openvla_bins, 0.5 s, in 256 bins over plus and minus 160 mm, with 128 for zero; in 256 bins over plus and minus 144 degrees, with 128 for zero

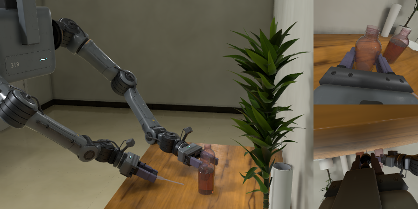R -13 264 1407, 89 45 4, 10 -28 96, 31. L 203 227 1445, 73 33 -60, -67 22 -70, 59. Base. Camera 676, -3 -96 -28

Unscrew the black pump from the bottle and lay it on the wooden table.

129 138 130 128 128 128 76 128 129 128 128 128 128 154 128 128 128
